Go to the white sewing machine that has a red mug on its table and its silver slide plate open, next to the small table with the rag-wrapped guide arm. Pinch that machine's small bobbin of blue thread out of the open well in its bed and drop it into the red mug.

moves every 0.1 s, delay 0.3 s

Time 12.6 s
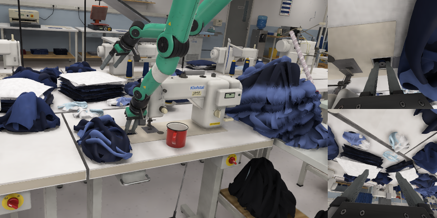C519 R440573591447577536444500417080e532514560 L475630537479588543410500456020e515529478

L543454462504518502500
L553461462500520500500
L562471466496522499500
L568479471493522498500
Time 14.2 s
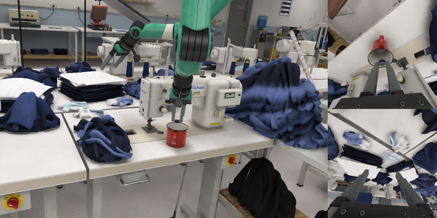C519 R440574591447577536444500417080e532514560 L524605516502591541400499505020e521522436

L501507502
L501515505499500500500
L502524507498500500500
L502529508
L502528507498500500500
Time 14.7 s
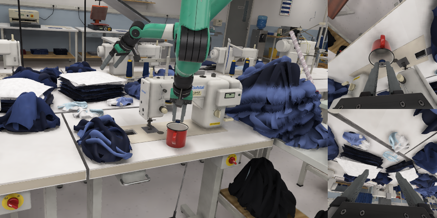C519 R440574591447577536444500417080e532514560 L524605516502591541400500506020e520522436

L501523505498500500515
L501514502498500500505
hold
hold
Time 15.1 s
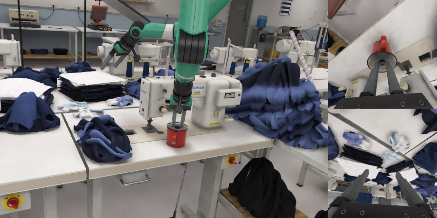C519 R440573591447577536444500417080e532514560 L524613518502592539400500505020e520524442

L500501500
hold
hold
hold
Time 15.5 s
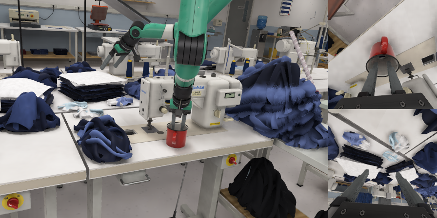C519 R440574591447577536444500417080e532514560 L525617519502593538400500505025e520525445

hold
hold
L500493499501500500500
L500484498
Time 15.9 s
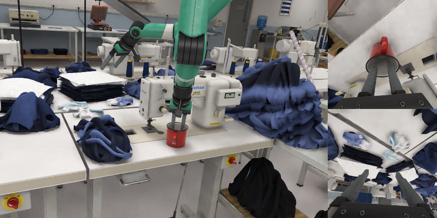C519 R440574591447577536444500417080e532514560 L525617519502593538400500505025e520525445

L500471495503500500500
L499460493504500500500
L499454488505500500500
L499453482505500500500
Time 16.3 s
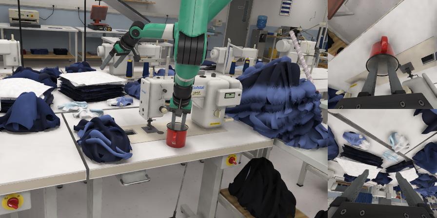C519 R440574591447577536444500417080e532514560 L525614519502592538400500505025e520524443

L499465475
L499478472501500500500
L499491478
L500496487
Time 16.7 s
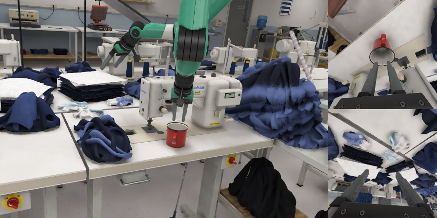C519 R440574591447577536444500417080e532514560 L524601515502590543400500505025e518519432

L500499495
hold
hold
hold
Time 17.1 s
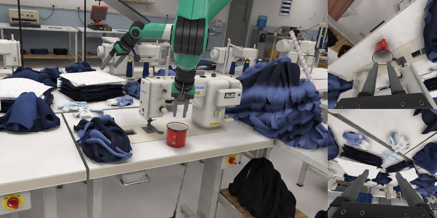C519 R440574591447577536444500417080e532514560 L524597508502590543400500505025e517516427

hold
hold
hold
hold
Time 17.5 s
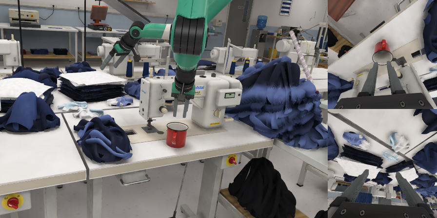C519 R440574591447577536444500417080e532514560 L524597508502590543400500505025e517516427

hold
hold
hold
hold
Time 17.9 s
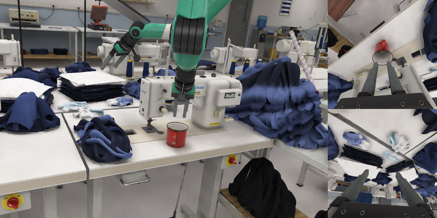C519 R440574591447577536444500417080e532514560 L524597508502590543400500505025e517516427

done
